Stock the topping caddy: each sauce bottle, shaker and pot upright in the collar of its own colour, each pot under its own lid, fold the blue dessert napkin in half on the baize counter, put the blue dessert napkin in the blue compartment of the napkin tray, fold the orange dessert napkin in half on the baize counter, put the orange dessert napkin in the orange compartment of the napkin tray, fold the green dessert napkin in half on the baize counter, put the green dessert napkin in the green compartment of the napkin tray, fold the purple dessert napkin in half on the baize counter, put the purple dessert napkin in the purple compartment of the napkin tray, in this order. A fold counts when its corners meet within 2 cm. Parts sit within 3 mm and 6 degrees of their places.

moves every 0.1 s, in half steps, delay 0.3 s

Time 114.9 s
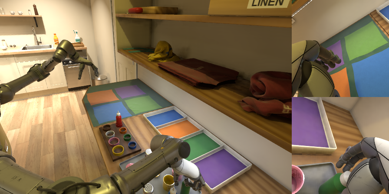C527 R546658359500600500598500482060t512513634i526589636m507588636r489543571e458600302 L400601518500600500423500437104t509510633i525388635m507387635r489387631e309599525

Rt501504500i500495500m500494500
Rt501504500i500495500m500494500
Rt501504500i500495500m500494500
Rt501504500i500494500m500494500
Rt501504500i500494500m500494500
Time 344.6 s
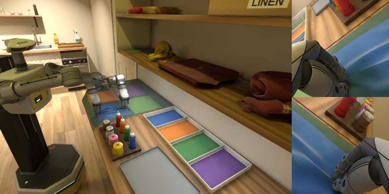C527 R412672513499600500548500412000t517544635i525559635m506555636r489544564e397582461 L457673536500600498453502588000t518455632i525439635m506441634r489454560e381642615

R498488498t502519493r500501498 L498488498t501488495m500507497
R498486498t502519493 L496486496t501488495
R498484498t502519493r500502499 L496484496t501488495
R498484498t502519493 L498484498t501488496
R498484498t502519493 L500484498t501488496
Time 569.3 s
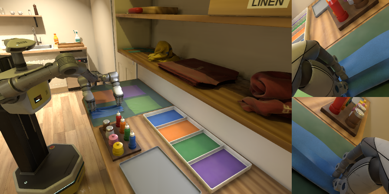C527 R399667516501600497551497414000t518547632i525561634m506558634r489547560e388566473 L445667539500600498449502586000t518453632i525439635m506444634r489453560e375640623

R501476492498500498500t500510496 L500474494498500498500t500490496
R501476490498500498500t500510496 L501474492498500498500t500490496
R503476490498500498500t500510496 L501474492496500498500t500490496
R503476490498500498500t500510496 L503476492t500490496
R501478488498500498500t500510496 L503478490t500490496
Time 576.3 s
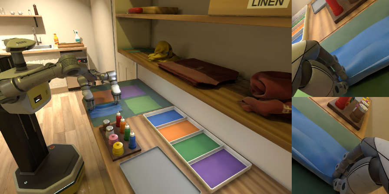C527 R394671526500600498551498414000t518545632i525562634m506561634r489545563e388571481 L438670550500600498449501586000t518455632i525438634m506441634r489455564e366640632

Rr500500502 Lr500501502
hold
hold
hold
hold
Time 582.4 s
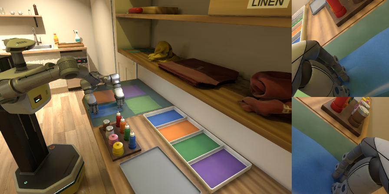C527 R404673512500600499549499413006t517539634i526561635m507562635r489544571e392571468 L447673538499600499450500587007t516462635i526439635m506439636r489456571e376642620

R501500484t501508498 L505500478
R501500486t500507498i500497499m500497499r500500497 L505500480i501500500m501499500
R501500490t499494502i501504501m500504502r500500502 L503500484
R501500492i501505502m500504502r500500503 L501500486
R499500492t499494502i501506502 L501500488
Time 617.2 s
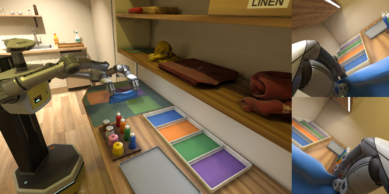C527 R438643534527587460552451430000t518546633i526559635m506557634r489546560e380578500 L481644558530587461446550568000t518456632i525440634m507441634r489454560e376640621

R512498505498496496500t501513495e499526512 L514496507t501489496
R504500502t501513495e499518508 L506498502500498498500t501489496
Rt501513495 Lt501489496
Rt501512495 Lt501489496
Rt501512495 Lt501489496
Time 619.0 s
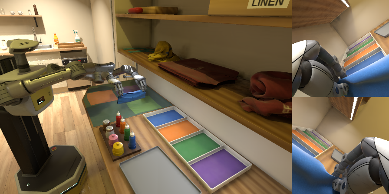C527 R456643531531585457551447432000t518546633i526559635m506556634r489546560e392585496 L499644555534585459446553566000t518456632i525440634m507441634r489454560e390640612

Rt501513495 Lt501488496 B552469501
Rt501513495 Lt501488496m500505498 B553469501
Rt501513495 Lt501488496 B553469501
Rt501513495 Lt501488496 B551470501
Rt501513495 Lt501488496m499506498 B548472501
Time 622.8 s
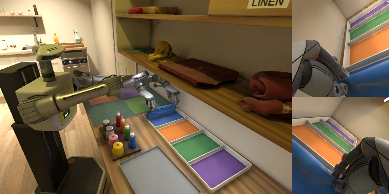C527 R513655496515597479558474422000t518546633i526559635m506556634r489546560e457590450 L557656520517597482432525569000t518456633i525440635m507441634r489454560e452632573

R507516484508500507500t501512495 L505512482506500506500t501487495
R505516482508500505500t501513495 L505514482506500506500t501487495
R505514482508500505500t501513495 L507514484506500506500t501487495
R505514482506500506500t501512495 L507512482506500506500t501487495
R505516482506500504500t501512495 L507514482506500504500t501487495
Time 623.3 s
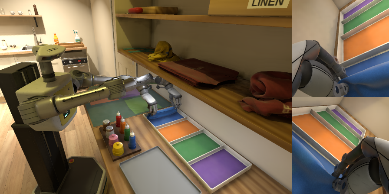C527 R515661493508599488559486421000t518546633i526559635m506556634r489546560e460592443 L559661517509599490430514571000t518456633i525440635m507441634r489454560e457630566

R507514484506500504500t501512495 L505514484506500504500t501487495
R507514482506500504500t501513495 L505514484506500504500t501487495
R507516482506500504500t501513495m500495497 L505514484504500504500t501487495
R507516482506500504500t501513495 L505516482504500504500t501487495
R507514484t501513495 L505514482t501487495
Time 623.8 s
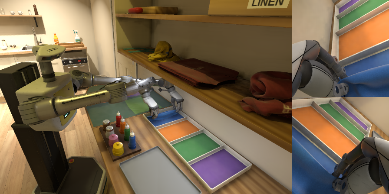C527 R517665489504600494559493420000t518545633i526559635m506556634r489546560e462594437 L561665513504600495430506571000t518456633i525440635m507441634r489454560e460628559

R505514484504500502500t501512495 L505512484504500502500t501487495
R505512484504500502500t501512495 L503508488504498502500t501487495
R503508486t501512495 L501506488t501487495
R501504490502500502500t501512495 L499504492502500502500t501487495
R500504494t501512495 L500502494t501487495
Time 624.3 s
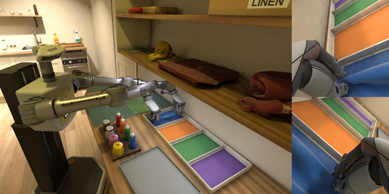C527 R519670485501600499560498420000t518546633i526559635m506556634r489546560e464596432 L563669510501600498430502571000t518456633i525440635m507441634r489454560e463628552

Rt501512495 Lt501487495
Rt501512496 Lt501487495
Rt501512496 Lt501487495
Rt501512496 Lt501487495
Rt501512495 Lt501487495
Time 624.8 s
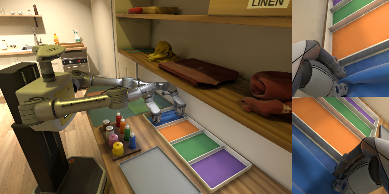C527 R520671484500600500559500420000t518546633i526559635m506556634r489546560e464597431 L564671508500600499430500571000t518456633i525440635m507441634r489454560e463627550

Rt501512495 Lt501487495
Rt501512495 Lt501487495
Rt501512496 Lt501487495
Rt501512496 Lt501487495
Rt501512495 Lt501487495
Rt501512495i497491497 Lt501487495
Rt501512495 Lt501487495
Rt501512495 Lt501487495
Rt501512495 Lt501487495
Rt501512495 Lt501487495
Rt501512495 Lt501487495
Rt501512495 Lt501487495
Rt501512495 Lt501487495
Rt501512495 Lt501487495
Rt501512495 Lt501487495
Rt501512495 Lt501487495
Rt501512495 Lt501487495
Rt501512495 Lt501487495
Rt501512495 Lt501487495
Rt501512495 Lt501487495
Rt501512495 Lt501487495
Rt501512495 Lt501487495
Rt501513495 Lt501487495
Rt501513495 Lt501487495
Rt501512495 Lt501487495
Rt501512495 Lt501487495
Rt501512495 Lt501487495
Rt501513495 Lt501487495
Rt501513495 Lt501487495
Rt501512495 Lt501487495
Rt501512495 Lt501487495
Rt501512495 Lt501487495
Rt501513495 Lt501487495
Rt501513495 Lt501487495
Rt501512495 Lt501487495
Rt501512495 Lt501487495
Rt501512495 Lt501487495
Rt501513495 Lt501487495
Rt501513495 Lt501487495
Rt501512495 Lt501487495
Rt501512495 Lt501487495
Rt501512495 Lt501487495
Rt501513495 Lt501487495
Rt501513495 Lt501487495
Rt501512496 Lt501487495
R498498496t500506498i499496498m500499499r500499502 Lt500493498i500503499m499501499r500501502
R500498494t498492501i500507500m501510501r500497506 L498498496t498506500i500493500m500492500r500502506
R499498492t497482501i500514499m501518501r500497508 L500498494t497516501i501486500m500485501r500501508
R499498492t497479501i500516500m500518501r500497508 L499496492t497519501i500485500m500485501r500500507
R502496494t498486501i500511500r500500506 L499496492t498513501r500501506
R502494494m500503500 L499496492
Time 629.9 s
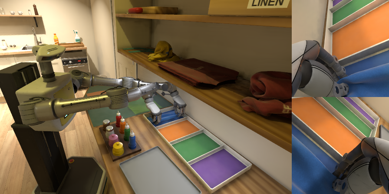C527 R520671483500600500560500420010t517539634i525565635m507566635r489544565e465597430 L564671508500600499430500571011t517461633i525434635m507434634r489455566e464627549

Rt500499500 L498496494
R500492496 L496492496
R500488496m500502501 L496488500
R498484498 L496482502
R494478502 L494478502
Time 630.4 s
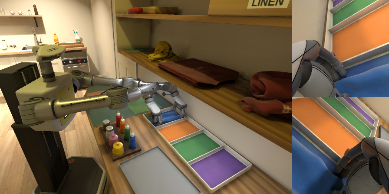C527 R521670482500600500560500420033t514526634i525576635m507574635r489543571e465596430 L565670506500600499430500571034t514475634i525424635m506424635r489456572e464627548

R492472505 L494472504
R492468506 L492468506
R493466508 L490464507
R491468513 L491466509
R489470513 L489468511
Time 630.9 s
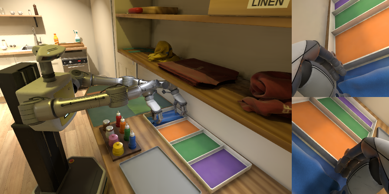C527 R520664483500600500559500420034t515526634i525576635m507576636r489543571e464593430 L564665508500600499430500571034t514475634i525424635m506424635r489456572e464624550

R491480509 L491476511
R494488506 L492486506
R496494502 L496492502
L496496500
hold
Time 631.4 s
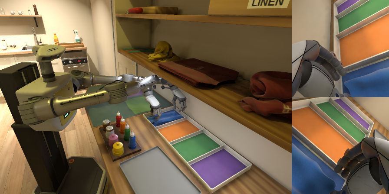C527 R519659486500600500559500420034t515526634i525576635m507576636r489543571e463590432 L563658511500600499430500571034t514475634i525424635m506424635r489456572e463622553

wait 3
R500502496t500502500i500497500m500497500 L498502496t501497500i500501500m500503500
R502506494i500499500m500498500 L498506494i500503500
R503510492500502500500t501508499i500497500m500496499r500500498 L499512490i500499501m500501500
R503514490t500501500m500499500r499500500 L501516490t501493499i500502500m500502499r500500498
R505516488500504500500t500504499i500497499m500497499r500500499 L503518488t500499500i500501500m500501500r500500499
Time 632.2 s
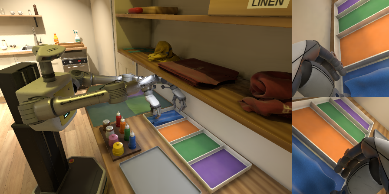C527 R519659486500600500559500420032t515527634i525575635m507575636r489543571e463590432 L563658511500600499430500571032t515473634i525424635m506425635r489456572e463622553

R505516488t500498501i500499500m500500501r500500501 L503518488t500497500i500502500m500502500
R505516488 L505518486t499503500i500501500m500500501r500500501
R505518488500502500500i500501501 L503518488
R503518490t500499500m500500499 L501518488
R502520494m500500499 L500520494
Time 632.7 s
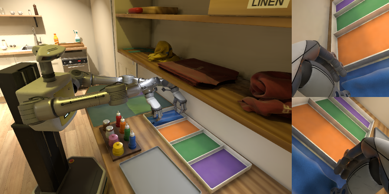C527 R521663484500600500558500418026t515530634i525572635m507572635r489543571e464593432 L564663508500600499430500571025t515469634i525426635m506428635r489456570e464624549

R502518496 L500518496
R500516498 L500514496
R498510498 L498510494
R498506498 L496506496
R498502496
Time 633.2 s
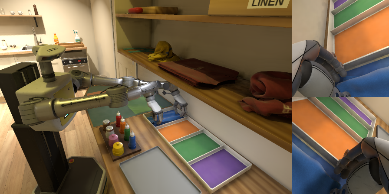C527 R522669482499600499557500418028t515529634i525573636m507573635r489543571e464596432 L565669507500600499430500571028t515471634i525427635m506427636r489456571e465626546

hold
hold
R498498498
hold
Rm500501501
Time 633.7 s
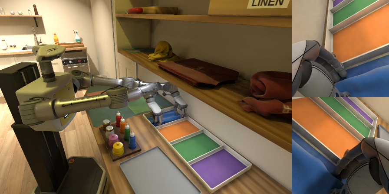C527 R522670482500600499557500418028t515529634i525573636m507572635r489543571e464597432 L566670506500600499430500571028t515471634i525427635m506427636r489456571e465626546

hold
L496496496e503490492
Le503490492
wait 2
R496500500 L494502500
R496502502 L494504500
R496504500
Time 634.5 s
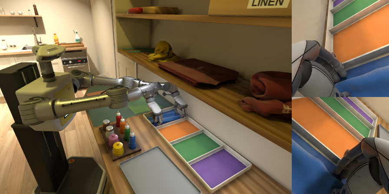C527 R522670482500600499557500418028t515529634i525573636m507573636r489543571e464597432 L566670506500600499430500571028t515472634i525427635m506427636r489456571e465625546

hold
L496498498
hold
hold
hold
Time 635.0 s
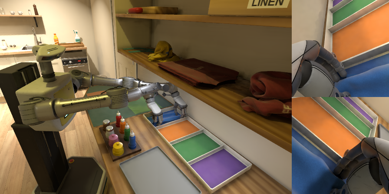C527 R522671483500600499557500418028t515529634i525573636m507573636r489543571e464597432 L565671506500600499430500571028t515472634i525427635m506427636r489456571e464626547

Rt501503500i500496500m500496500 Lt500498500i500503500m500504499
Rt501505500i500494500m500494500 Lt501496500i500504500m500506499
Ri500494499m500494499 Li500504500
Rt501504500i500494499m500494499 Lt500497500i500504500m500504500
Rt501504500i500495500m500494500 Lt500497500i500504500m500504500
Li500504500
Rt501504500i500496500m500495500 Lt500497500i500505500m500504500
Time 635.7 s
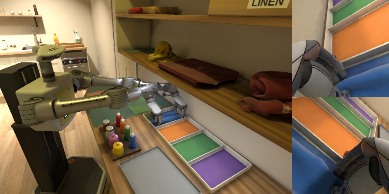C527 R522671483500600499557500418016t516534634i525566635m507566635r489543571e464597432 L565671506500600499430500571019t516468634i525431635m506433635r489456571e464626547

Rt501504500i500495500m500494500 Lt500497500i500505500m500504500
Ri500495500 Li500505500m500504500
Rt501504500i500495500m500495500 Lt500497500i500505500m500504500
Rt501504500i500494499m500494499 Lt501496500i500505500m500504500
Rt501505500i500494499m500494499 Li500505500m500504500
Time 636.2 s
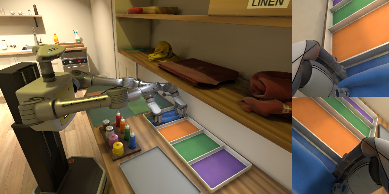C527 R522671483500600499557500418003t517539634i526559636m507558636r489543571e464597432 L565671506500600499430500571009t516464634i525439635m506439635r489456571e464626547

Ri500494499 Lt501496500i500506499m500505500
Rt501509498i498496499m499495498r500500499 Lt501495500i500507499m500505500
Rt502517494i497492497m499491495r500500497 Lm500505500
Rt503523492i496490496m499488494 Lt501495499i499504499m500502499
Rt503522492r500500497 Lt502487496i497507497m500506496r500500498
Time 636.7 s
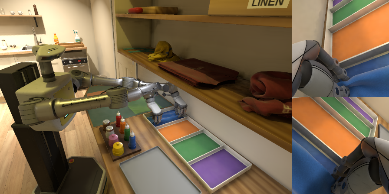C527 R522671483500600499557500418000t516539636i527555636m507555637r489543571e464597432 L565671506500600499430500571002t516463635i527444636m507444636r489456571e464626547

Rt503522492i498492497r500500497 Lt502480493i496510496m499509495r500500497
Rt503522492r500500497 Lt502479493i496511496m499510495r500500497
Rt503522492r500500497 Lt502479493r500500497
Rt503523492r500501497 Lt502479493r500500497
Rt503523492r500501497 Lt502479493r500500497
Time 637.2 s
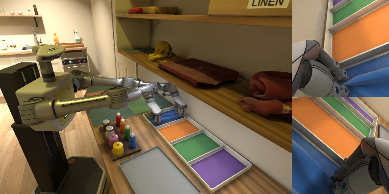C527 R522671483500600499557500418000t517539635i526552635m509553636r489544566e464597432 L565671506500600499430500571001t516462635i526445636m507445636r489456569e464626547

Rt503523492r500501497 Lt502479493r500500497
Rt503523492i497492497 Lt502479493r500499497
R498498498500500498500t503523492r500501498 Lt502479493r500499497
R496496500496502496500t503523492 L496496500496502496500t502479493r500499497
R496492500492502495500t503523492r500502499 L494492500492504495500t502479493r500499498
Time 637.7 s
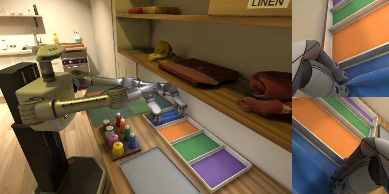C527 R522671483500600499557500418000t517539635i526553635m509553636r489545562e464597432 L565671506500600499430500571001t516462635i525446636m507445636r489456564e464626547

R494488502487502491500t503523492 L492486501489506491500t502479493
R494484500483502487500t503522492 L492482501485506487500t502479493r500498499
R492484501479502485500t503522492 L492484499483504483500t502479493
R494486500479502485500t503522492 L494486500481502483500t502479493
R496488500481500487500t503523492 L496488500481502485500t502479493
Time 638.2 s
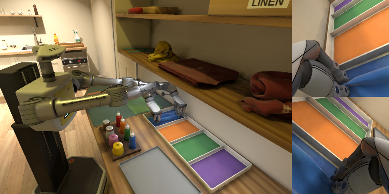C527 R522669483506599491555489417000t517539635i525553635m509553636r489547560e463596437 L565669506506599492433510573001t516462635i525446636m507445636r489454561e462629552

R498490500483500489500t503523492 L498488500483502487500t502479493
R498492498488500493500t503523492 L498490498489500489500t502479493
R496494498492500495500t503523492 L496494498494500492500t502479493
Rt503523492 L496496498496500496500t502479493
Rt503523492 Lt502479493
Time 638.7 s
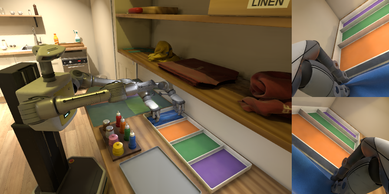C527 R522666483516596476553471420000t517539635i525553635m509553636r489547560e460596445 L565666506519596478436529572001t516462635i525446636m507445636r489453560e458636560

Rt503523492 Lt502479493
Rt503523492 Lt502479493
Rt503523492 Lt502479493
Rt503523492 Lt502479493
Rt503523492 Lt502479493
Rt503523492 Lt502479493
Rt503523492 Lt502479493
Rt503523492 Lt502479493
Rt503523492 Lt502479493
Rt503523492 Lt502479493
Rt503523492 Lt502479493
Rt503523492 Lt502479493
Rt503523492 Lt502479493
Rt503523492 Lt502479493
Rt503523492 Lt502479493
Rt503523492 Lt502479493
Rt503523492 Lt502479493
Rt503523492 Lt502479493
Rt503523492 Lt502479493
Rt503523492 Lt502479493
Rt503523492 Lt502479493
Rt503523492 Lt502479493
Rt503523492 Lt502479493
Rt503523492 Lt502479493
Rt503523492 Lt502479493
Rt503523492 Lt502479493
Rt503523492 Lt502479493
Rt503523492 Lt502479493
Rt503523492 Lt502479493
Rt503523492 Lt502479493
Rt503523492 Lt502479493
Rt503523492 Lt502479493
Rt503523492 Lt502479493
Rt503523492 Lt502479493
Rt503523492 Lt502479493
Rt503523492 Lt502479493
Rt503523492 Lt502479493
Rt503523492 Lt502479493
Rt503523492 Lt502479493
Rt503523492 Lt502479493
Rt503523492 Lt502479493
Rt503523492 Lt502479493
Rt503523492 Lt502479493
Rt503523492 Lt502479493
Rt503523492 Lt502479493
Rt503523492 Lt502479493
Rt503523492 Lt502479493
Rt503523492 Lt502479493
Rt503523492 Lt502479493
Rt503523492 Lt502479493
Rt503523492 Lt502479493
Rt503523492 Lt502479493
Rt503523492 Lt502479493
Rt503523492 Lt502479493
Rt503523492 Lt502479493
Rt503523492 Lt502479493
Rt503523492 Lt502479493
Rt503523492 Lt502479493
Rt503523492 Lt502479493
Rt502521493i498492497m497491495 Lt502481493i498509496m499509495
Rt501509496i501505501m498502498r500498504 Lt500492497i501496501m499499498r500502504
Rt499493498i501517501m499517500r500499507 Lt499507499i501484501m499484500r500501507
Rt498485499i501521501m500520500r500497509 Lt498514499i501479500m499483499r500503509
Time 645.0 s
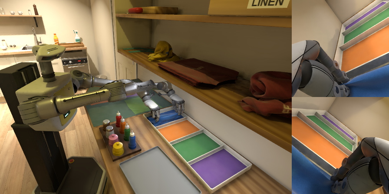C527 R522666483517595474552469421000t517539636i525553635m509553636r489547560e459596446 L565666506520595476437531571001t516462635i525446636m507445636r489453560e457637560

Rt497481500i500520498m499519500r500499506 Lt497517500i500479498m500480500r500501506
Rt498488500m499511499r500498505 Lt498510500i500488499m500490500r500502504
Rt499496500i499505499m499505500 Lm500495500
hold
Lr500500501
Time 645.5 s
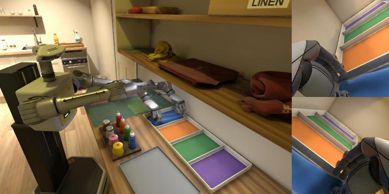C527 R522666483517595474552469421033t514525634i526575636m507574635r489544569e459596446 L565666506520595476437531571034t514475634i526424635m507424635r489456570e457637560

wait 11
R498494498 L496492498
R496488498502500502500 L496488498502500502500
R496482498504498504500 L496482500504498504500
R496480496506498506500 L494478500506498506500
R494478496508498505500 L494474500506498506500
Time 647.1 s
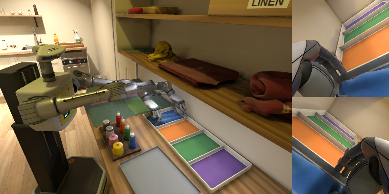C527 R522666483517595474552469421038t514523634i525578635m507578636r489543572e459595445 L565666506520595476437531571038t514477634i526422636m507422635r489457572e457636561

R494476498508498505500 L492474501508498505500
R494476502510498505500 L492476505508500507500
R494476506510500507500 L492476506509500509500
R494478504510500507500 L492478506508500507500
R492482505508500505500 L492480505508500505500
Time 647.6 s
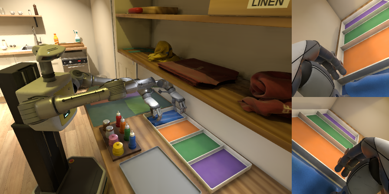C527 R521661483513597480555476420038t514523634i525578635m507578636r489543572e461590441 L564661507516597482434524572038t514477634i526422636m507422635r489457572e459631560

R492488503506500504500 L494484502506500506500
R496490502504500504500 L496488502504500504500
hold
hold
hold
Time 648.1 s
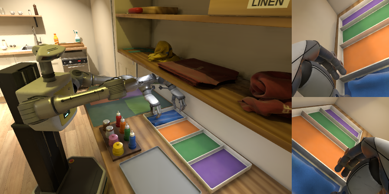C527 R519656485508599487556485419038t514523634i525578635m507578636r489543572e461588438 L562656509509599488433515573038t514477634i526422636m507422635r489457572e460626559

hold
R497498486500496500500 L496498496500494500500
R498498472502492500500 L495498492500488500500
R497500458502486500500 L493498488500482500500
R497500448502482500500e518494431 L493498488502476500500
R496500442502480502500 L493498490502472500500
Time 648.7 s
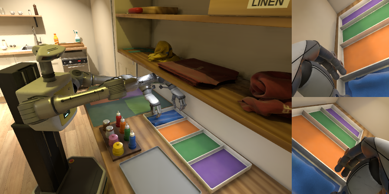C527 R519656484507599488558486420038t514523634i525578635m507578636r489543572e462587435 L562656509509599489431514571038t514477634i526422636m507422635r489457572e460627560

R498500438502478502500 L493498490500470500500
R500500438502478502500 L493498488500470498500
R500498440502478504500 L493496488500468498500
R500498444502476504500 L493498488500468500500
R501498450502472506500 L495500490500470500500
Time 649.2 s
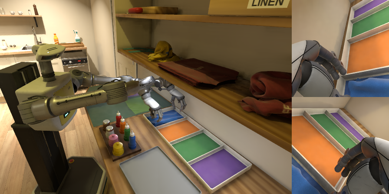C527 R520657470509599491571487431038t514523634i525578635m507578636r489543572e465583414 L561656507511599492416514553038t514477634i526422636m507422635r489457572e458630562

R501498456502472506500 L495500488502470500500
R501498460504472506500 L495502488502470500500
R501498460504472506500 L495500488500468500500
R501496458502472506500 L493500490500468500500
R503496458502472506500 L493500490502470500500
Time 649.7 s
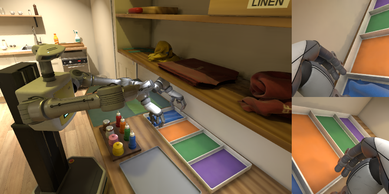C527 R520657458507600495586492450038t514523634i525578635m507578636r489543572e464580395 L561656504513599495405514527038t514477634i526422636m507422635r489457572e458634559

R503498460502472506500 L495500490502470500500
R502498464504476504500 L495500490502474500500e510500473
R502498470504480504500 L495500492502478500500e509498477
R503496478502484502500 L496498494500484500500e507498480
R501496486500490502500 L496498496500488500500
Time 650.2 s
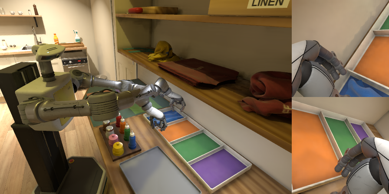C527 R522657447502600498596497473038t514523634i525578635m507578636r489543572e460580378 L560657502514599499401514500038t514477634i526422636m507422635r489457572e460636553

hold
R498500498 L498498500
hold
hold
hold
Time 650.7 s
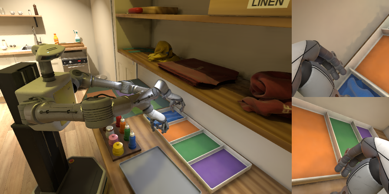C527 R522657443500600499598499483038t514523634i525578635m507578636r489543572e458581373 L559657501514599501402514489038t514477634i526422636m507422635r489457572e461636551

hold
L498498502
R498498502
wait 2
L498498500
hold
L498498502500502500500t500499500i500501500m500501500
L498500504500508500500
L498500506500516500500
L497502508500522500500
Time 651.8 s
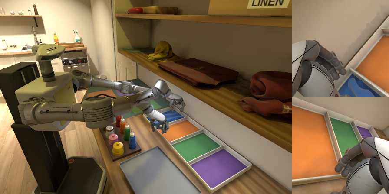C527 R522657443500600499598499482038t514523634i525578635m507578636r489543572e458581373 L560657501514599501402514489038t514477634i526422636m507422635r489457572e461636551

L497502510500526500500
L497502514500530502500
L497502514500532502500
L497502514498532502500
L497502514498532502500
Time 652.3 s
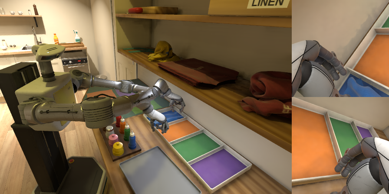C527 R522657443500600499598499482038t514523634i525578635m507578636r489543572e458581373 L560658503513599499401513507037t514476634i526423636m507423635r489457572e459635557

L499502514500532502500
L499502512500532502500
L499504510500530502500
L499506510502530504500
L499510510504530506500
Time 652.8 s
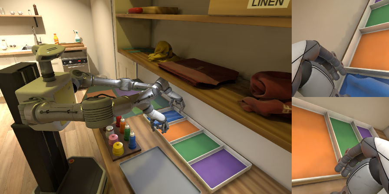C527 R522657444500600499598499482038t514523634i525578635m507578636r489543572e458581373 L560659507510599496407511535037t514476634i526423636m507423635r489457572e457633562

L499512510504530506500
L499512510505530508500
L501512512505530508500
L501514510504532506500
L498520506504524506500
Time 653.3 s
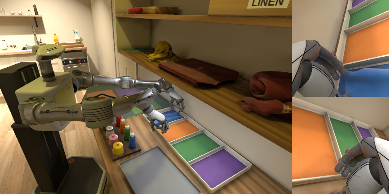C527 R522657443500600499598499482038t514523634i525578635m507578636r489543572e458581373 L560663510505600497420506560037t514476634i526423636m507423635r489457572e459629561

L498522504504512504500
L496522502
L496518500
L496512498
hold
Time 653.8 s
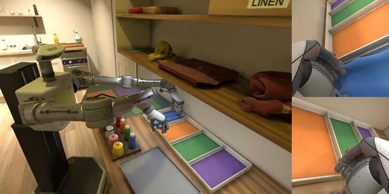C527 R522657443500600499598499482038t514523634i525578635m507578636r489543572e458581374 L560668512500600500433500575037t514476634i526423636m507423635r489457572e461627556

hold
L498496500
hold
hold
L496498500
L496502500
